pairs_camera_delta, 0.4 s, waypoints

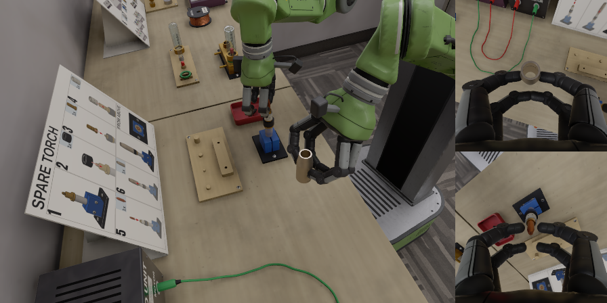R 78 -105 741, 12 64 76, -26 75 -60, 17, tips 19 -16 131, 18 17 131, -18 16 131, -18 -16 131. L 141 32 541, -38 78 49, -48 -62 62, 20, tips 18 17 131, 18 -20 131, -18 -5 131, -18 5 131. Base. Camera 640, -12 -65 -75

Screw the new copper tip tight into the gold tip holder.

R: position x=+4 y=+12 z=-11 rotation rx=-6.3 ry=-34.3 rz=-40.0 grip=-1 thumb thumb_x=+0 thumb_y=+0 thumb_z=+0 index index_x=+0 index_y=+0 index_z=+0 middle middle_x=+0 middle_y=+1 middle_z=+0 ring ring_x=+0 ring_y=-1 ring_z=+0 | L: position x=+1 y=+0 z=+0 rotation rx=+0.1 ry=+0.6 rz=+0.2 grip=-15 thumb thumb_x=+0 thumb_y=-8 thumb_z=-4 index index_x=-2 index_y=+12 index_z=-5 middle middle_x=+0 middle_y=+12 middle_z=-7 ring ring_x=+0 ring_y=-12 ring_z=-7 | base forward=+0 left=+0 turn_left=+0.0
